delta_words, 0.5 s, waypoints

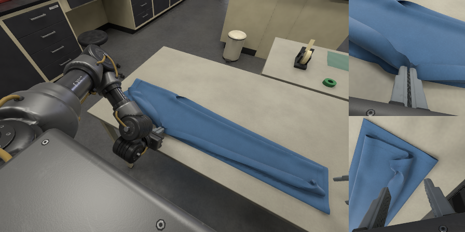R 509 511 119, -18 96 20, 16 23 -96, 53. L -61 589 382, 42 57 71, 86 0 -51, 2. Base. Head 30 52. Camera 626, 0 79 62, 100 0 0

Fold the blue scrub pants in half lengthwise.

R right 3 down 16 away 19 tipnear 6 ccw 22 tipright 2 close 4 L right 0 close 2 B500500500
